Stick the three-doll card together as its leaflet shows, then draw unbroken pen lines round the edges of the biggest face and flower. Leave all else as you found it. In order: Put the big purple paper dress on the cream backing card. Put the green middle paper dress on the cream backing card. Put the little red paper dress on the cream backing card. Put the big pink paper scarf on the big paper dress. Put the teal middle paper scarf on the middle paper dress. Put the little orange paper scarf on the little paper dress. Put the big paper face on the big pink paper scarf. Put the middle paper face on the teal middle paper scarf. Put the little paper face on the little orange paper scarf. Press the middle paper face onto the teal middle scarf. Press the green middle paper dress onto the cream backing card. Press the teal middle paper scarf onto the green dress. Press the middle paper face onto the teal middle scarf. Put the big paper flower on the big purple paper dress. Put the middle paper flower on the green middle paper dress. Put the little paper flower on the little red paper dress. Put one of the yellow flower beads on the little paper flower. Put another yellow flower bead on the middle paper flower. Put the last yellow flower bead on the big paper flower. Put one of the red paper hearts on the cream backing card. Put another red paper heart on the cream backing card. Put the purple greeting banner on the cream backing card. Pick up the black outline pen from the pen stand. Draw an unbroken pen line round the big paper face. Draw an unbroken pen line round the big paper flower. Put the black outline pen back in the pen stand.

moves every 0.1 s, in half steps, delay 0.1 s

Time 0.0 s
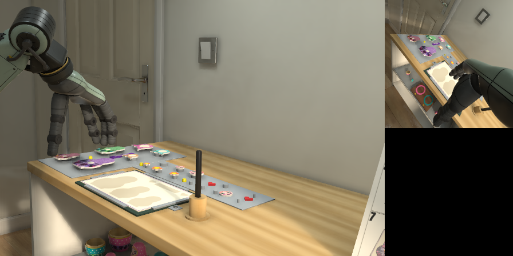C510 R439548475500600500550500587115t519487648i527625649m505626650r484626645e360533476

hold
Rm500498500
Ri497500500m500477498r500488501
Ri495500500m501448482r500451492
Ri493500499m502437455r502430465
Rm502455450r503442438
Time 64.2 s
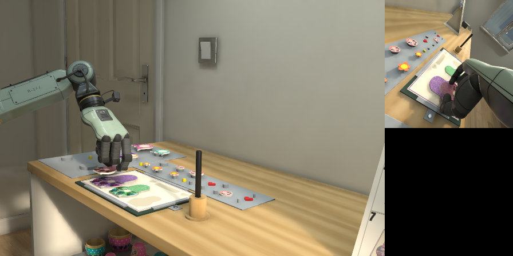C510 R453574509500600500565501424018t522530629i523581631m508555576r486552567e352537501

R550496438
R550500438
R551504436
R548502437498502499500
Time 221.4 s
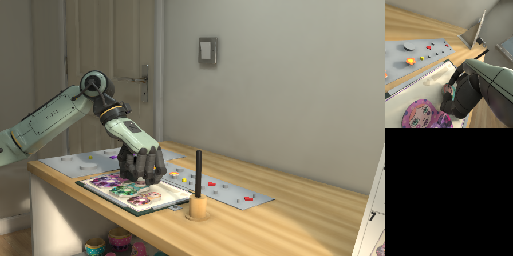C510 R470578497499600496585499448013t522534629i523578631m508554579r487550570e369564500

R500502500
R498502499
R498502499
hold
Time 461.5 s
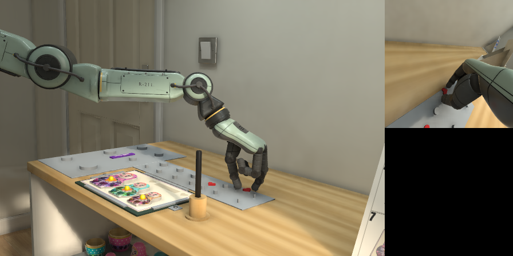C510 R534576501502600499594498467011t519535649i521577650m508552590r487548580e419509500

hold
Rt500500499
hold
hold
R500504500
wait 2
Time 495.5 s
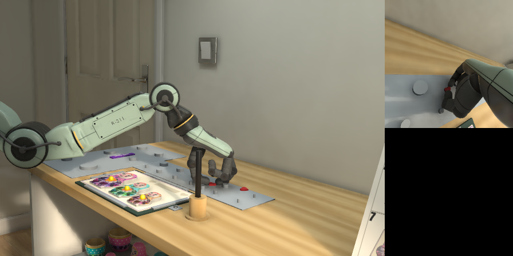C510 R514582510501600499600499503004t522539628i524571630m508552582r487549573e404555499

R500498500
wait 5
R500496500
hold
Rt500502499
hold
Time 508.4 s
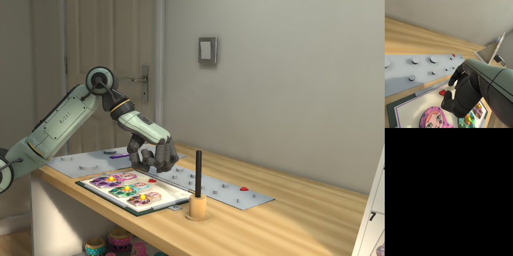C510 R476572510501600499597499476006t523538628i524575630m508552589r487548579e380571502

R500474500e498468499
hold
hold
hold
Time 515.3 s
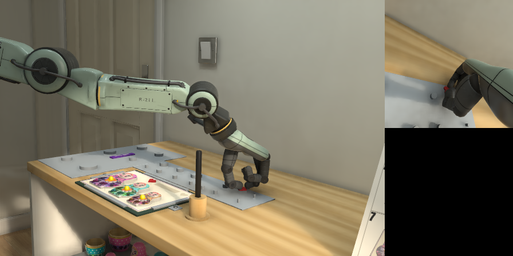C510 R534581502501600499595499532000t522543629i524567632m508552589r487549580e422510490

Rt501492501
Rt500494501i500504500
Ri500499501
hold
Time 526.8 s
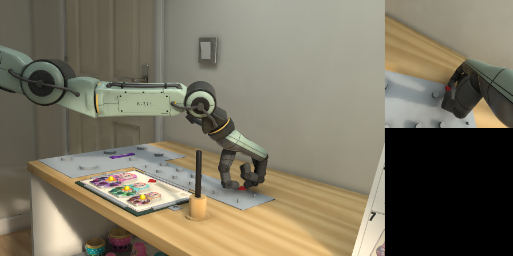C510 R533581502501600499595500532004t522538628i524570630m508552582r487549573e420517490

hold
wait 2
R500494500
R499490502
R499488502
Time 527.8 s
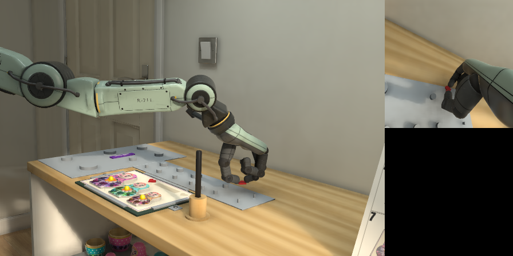C510 R532577502501600499595499530004t522538628i524570630m508552582r487549573e419520490

R488494497500516500500
R483500494500522500500
R479500492500526500500
R478500491499528502500
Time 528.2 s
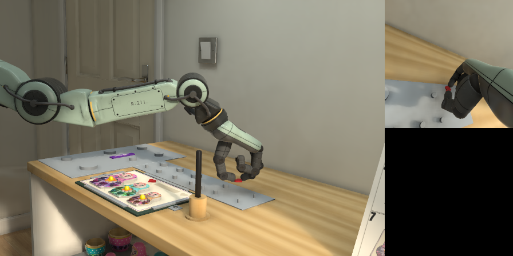C510 R529576501501600500599499514004t522538628i524570630m508552582r487549573e414531492

R478500491499532502500
R478500491500532500500
R478500491500532500500
R478500491499532502500
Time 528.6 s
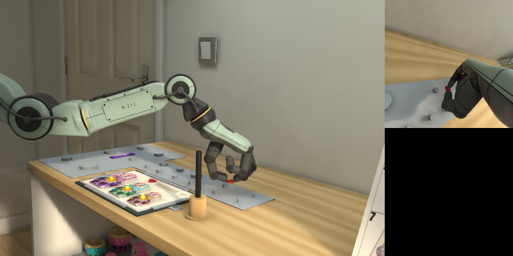C510 R523576499501600500599499489004t522538628i524570630m508552582r487549573e409539495

R475500492499532502500
R475500492500532500500
R477500493499532502500
R478500491499532502500
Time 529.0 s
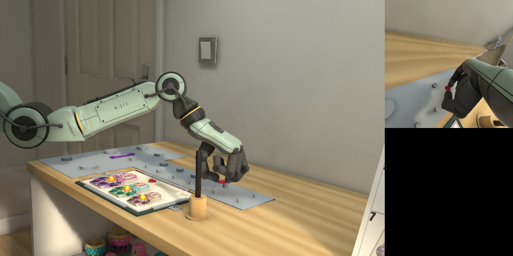C510 R518576497501600500594499465004t522538628i524570630m508552582r487549573e405544498

R478500490499532502500
R478500491499532502500
R478498494499532502500
R477498493499532502500
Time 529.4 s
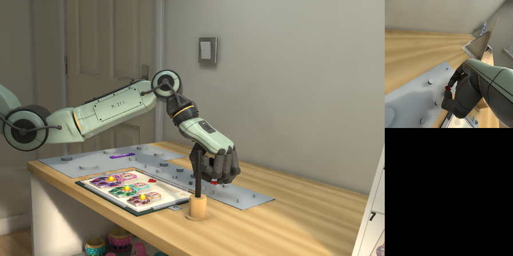C510 R513576495501600500582499443004t522538628i524570630m508552582r487549573e404545500

R478500491499532502500
R478500491499532502500
R478500491499532502500
R476500490500532500500
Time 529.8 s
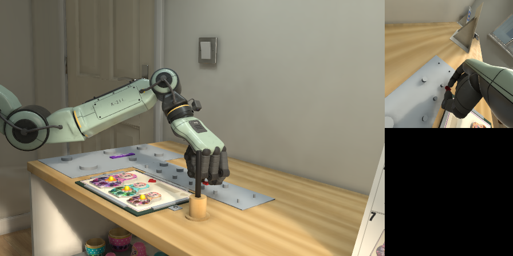C510 R508575494501600500565500424004t522538628i524570630m508552582r487549573e403546503

R476500490500532500500
R477500493499532502500
R477500493499530502500
R477500493499530502500
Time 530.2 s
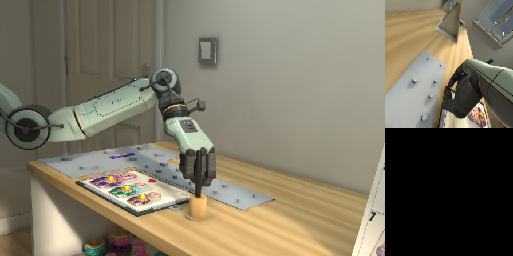C510 R502576492501600500545500411004t522538628i524570630m508552582r487549573e403545504

R477498493499532502500
R477498493499530502500
R479500492500528500500
R484500492500524500500
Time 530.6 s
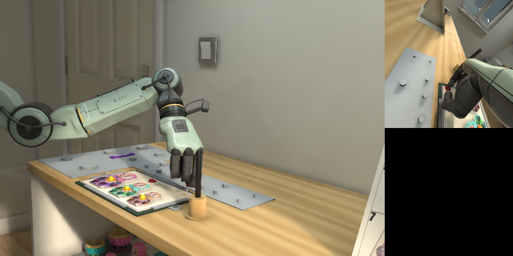C510 R497576490501600500523500403004t522538628i524570630m508552582r487549573e404544505

R487500494499520502500
R490506497499514502500
R492512498502510501500
R496512498
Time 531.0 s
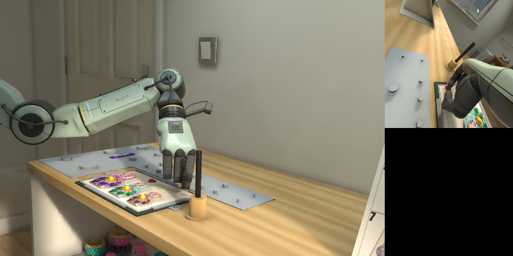C510 R495577490501600500511500401004t522538628i524570630m508552582r487549573e405543506

R501510498
R500510500499500502500
R498508499
hold
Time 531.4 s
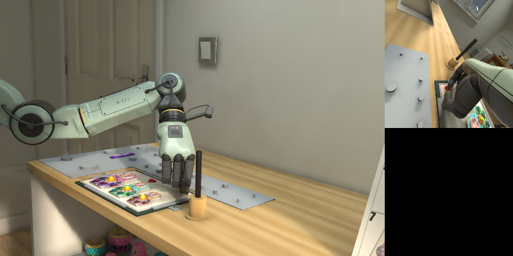C510 R495579489500600500510500401004t522538628i524570630m508552582r487549573e405543506

hold
R500500500
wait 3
R499500502
R499502502
R500504500500498500500
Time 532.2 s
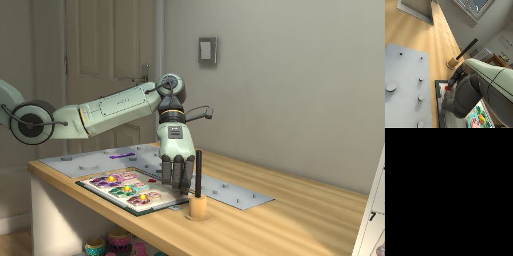C510 R495579489500600500510500401004t522538628i524570630m508552582r487549573e405543506

hold
R500502500500498500500
R498502499
R498502499
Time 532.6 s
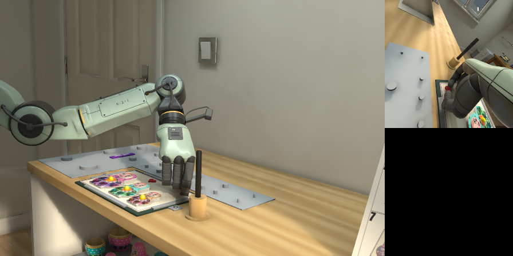C510 R495580489500600500512500401004t522538628i524570630m508552582r487549573e404544505

hold
hold
R501500498
hold
R501502498
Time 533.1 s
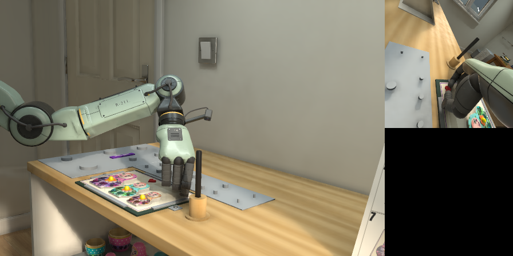C510 R495580489500600500512500401004t522538628i524570630m508552582r487549573e404544505

Rt501503499i500498500
hold
R500502500
R500504500
hold
R500506500
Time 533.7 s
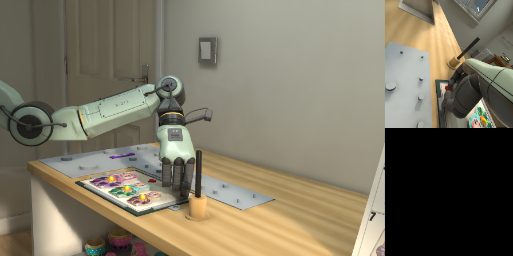C510 R495581489500600500512500401004t523538628i524570631m508552582r487549573e404544505

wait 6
R500504500500500500500
Rt500502499
R500502500i500499500m500500501r500500501
R500500500
hold
R499498502r500500501
hold
Rm500500501
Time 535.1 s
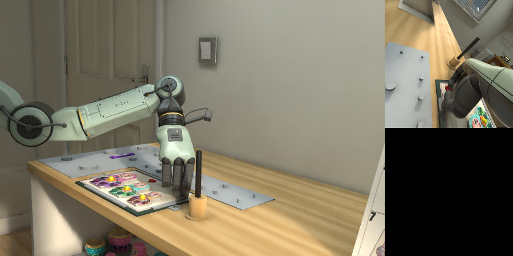C510 R495580489500600500512500401004t522538628i524570631m508552584r487549575e404544505

hold
hold
R500498500
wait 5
R500498500
Ri500498499
hold
hold
hold
R498502499
hold
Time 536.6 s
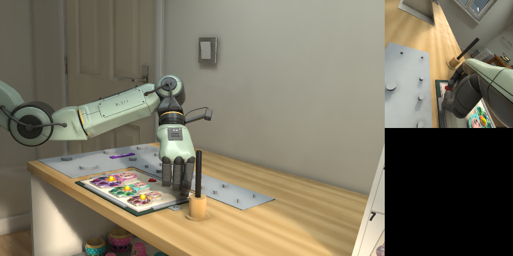C510 R495580489500600500512500401004t522538628i524570631m508552584r487549575e404544505

R500502500
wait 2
Rt500501500i500499500
Rt500500501i500499500
Rt500499500i500501500
hold
Rt500498500i500502500
Rt500498500i500502500
Rt500498500i499504500m500500501r500500501
Rt500499500m500500503r500499503
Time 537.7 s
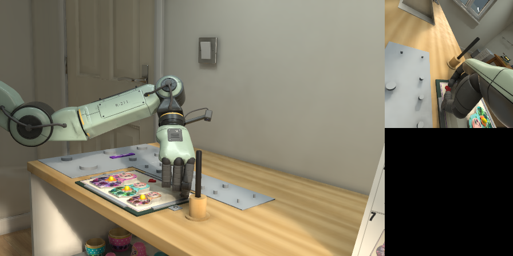C510 R495581489500600500512500401007t522536628i524573631m508552584r487549575e404544505

Rt500501500m500500504r500499504
Ri500501499
R500498500m499500502r500500502
R500496500
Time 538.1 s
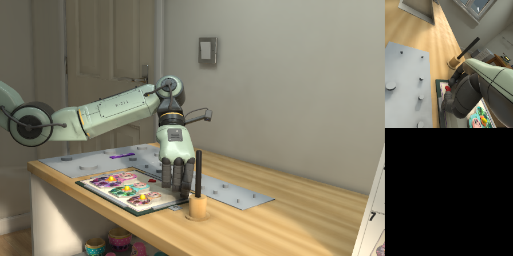C510 R495580489500600500512500401008t522537628i524576630m508552588r487548579e404544505

R500496500m500500501
R500496500
R500494500
R500492500
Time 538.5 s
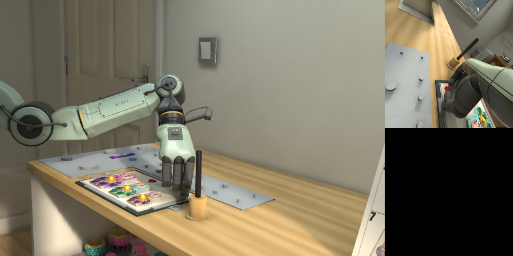C510 R495579489500600500512500401008t522537628i524576630m508552589r487549579e405543505

R500492500
hold
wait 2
R499498502
R499486502e498488499
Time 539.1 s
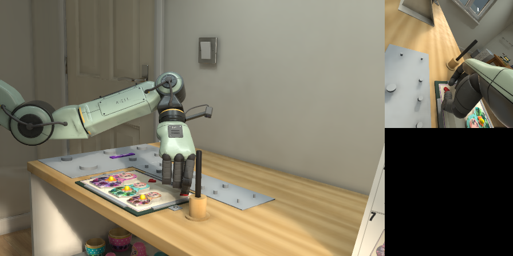C510 R495578489500600500512500401008t522537628i524576630m508552589r487549579e405543505

R500470500e498472499
R498458499e500462500
R498452499e500460500
R500456500e500460500
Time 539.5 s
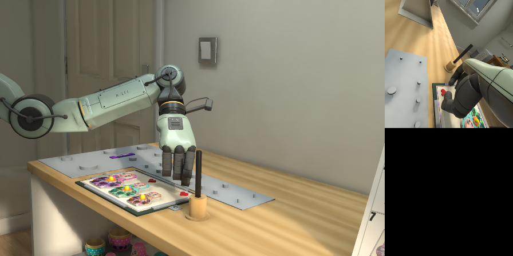C510 R495571489500600500512500401008t522537628i524576630m508552589r487549579e405536505

R500462500e500462500
R500464500e500462500
R500462500e500462500
R500460500e500462500
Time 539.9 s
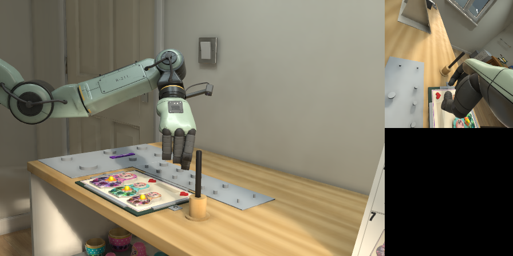C510 R495562489500600500512500401008t522537628i524576630m508552589r487549579e405527505

R500462500e500462500
R500464500e498462499
R500466500e498462499
R500472500e496464500
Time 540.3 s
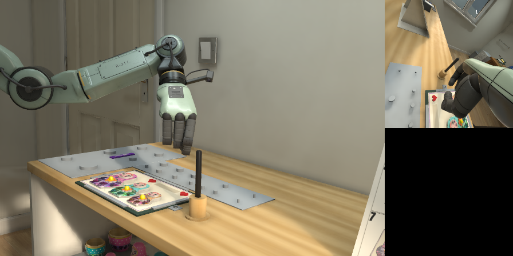C510 R495554489500600500512500401008t522537628i524576630m508552589r487549579e405518505

R500486500e497480501
Re498496499
hold
hold
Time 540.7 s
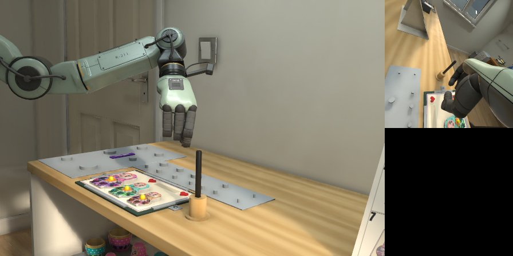C510 R495551489500600500512500401008t522537628i524576630m508552589r487549579e405516505

hold
R496498505500498500500t500498500i500502500
R492500512
R487504523500496500500
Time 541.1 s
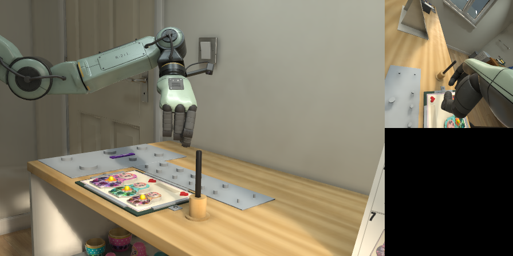C510 R495551490500600500513500401009t522536628i524577630m508552589r487549579e404517506

R483506532500494500500
R477510542500490500500
R471512550500488500500
R464512560500488500500
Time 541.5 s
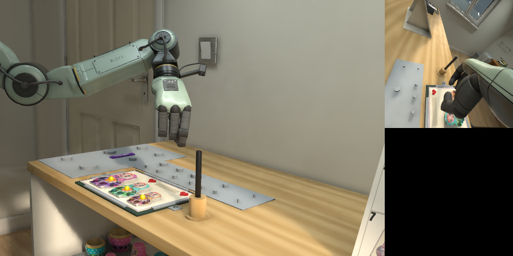C510 R490553497501600500519500402010t522535628i524578630m508552589r487549579e399522509

R460514569502488501500
R458518573501486503500
R459518571501484503500
R462516570502486501500
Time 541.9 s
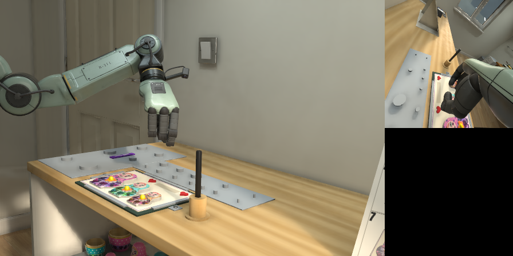C510 R481556513500600500529500404010t522535628i524578630m508552589r487549579e390529515

R462516570502486501500
R459518571502486501500
R456518572502486501500
R458518573499484502500
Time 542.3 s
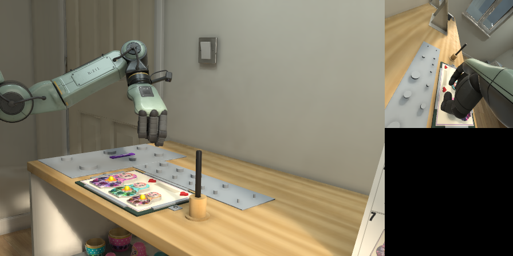C510 R472560528500600501539501408010t522535628i524578630m508552589r487549579e382534521

R460518574499484502500
R460518574502486501500
R460516574502486501500
R458518573502486501500
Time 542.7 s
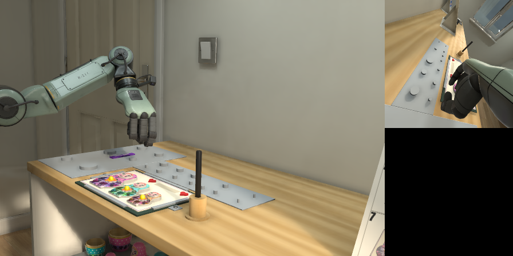C510 R463564545499600501550501413010t522535628i524578630m508552589r487549579e376537526

R458520573502486501500
R459518576502484501500
R459518576502484501500
R459520571502486501500
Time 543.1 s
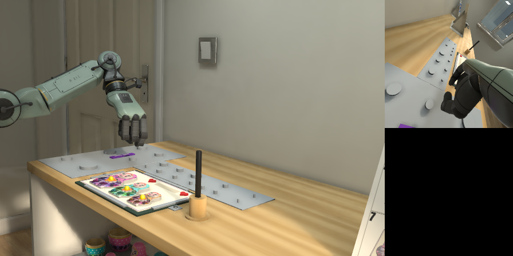C510 R454568562499600501559502420010t522535628i524578630m508552589r487549579e369538531

R460520565502486501500
R466520557502488501500
R474522545502490501500
R483528530
